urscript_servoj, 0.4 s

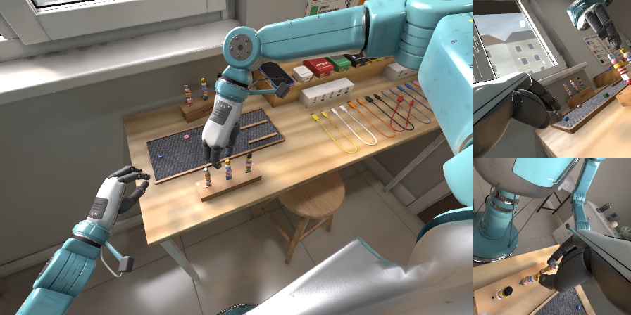R joints 105 46 -107 99 127 -63 -78, 444 -158 120, 0 0 -100, -45 89 0, 12, tips 15 28 124, 15 66 126, 6 43 74. L joints 22 28 -43 101 -15 1 55, 519 21 55, 50 -64 -59, -54 30 -78, 2, tips 15 -38 124, 21 -55 125, 4 -56 125. Torso joints 232. Base. Camera 164 -36 527, 52 -29 -80, -49 -87 0
servoj([1.8320, 0.8109, -1.8713, 1.7349, 2.2248, -1.0984, -1.3583]) # right
rq_move(223) # right
set_thumb([0.015, 0.028, 0.124]) # right
set_index([0.015, 0.066, 0.126]) # right
set_middle([0.006, 0.043, 0.074]) # right
servoj([0.3912, 0.4969, -0.7540, 1.7562, -0.2667, 0.0260, 0.9591]) # left
rq_move(249) # left
set_thumb([0.015, -0.038, 0.124]) # left
set_index([0.021, -0.055, 0.125]) # left
set_middle([0.004, -0.056, 0.125]) # left
set_torso([0.232])
set_base([0.000, 0.000, 0.0000])

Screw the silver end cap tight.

servoj([1.8121, 0.6510, -1.8464, 1.6031, 2.2665, -1.2497, -1.5577]) # right
rq_move(224) # right
set_middle([0.006, 0.044, 0.074]) # right
servoj([0.3922, 0.4990, -0.7546, 1.7603, -0.2659, 0.0235, 0.9599]) # left
set_index([0.021, -0.056, 0.125]) # left
set_torso([0.231])
set_base([0.000, 0.000, 0.0003])
